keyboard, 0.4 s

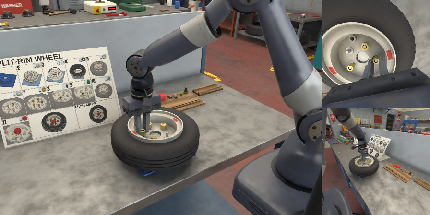R -53 486 739, 0 100 0, -85 0 -52, 17. Base. Camera 573, 1 48 88, 100 -2 0

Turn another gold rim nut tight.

> f1 e12 x8
